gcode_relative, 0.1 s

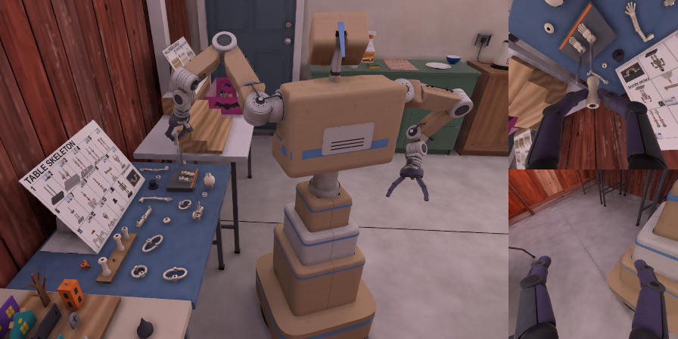R -113 -325 54, -65 56 -51, 74 62 -26, 126, tips 0 -74 146, 0 74 147. L 308 564 248, 40 22 -89, -48 88 0, 9, tips 0 13 145, 0 -13 146. Base. Camera -1024 586 881, 82 -23 -53, -27 -96 -1

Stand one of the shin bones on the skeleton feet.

T2 G91 G1 X0.9 Y0.1 Z-2.7 A0.1 B-0.3 C-0.1 S0.0
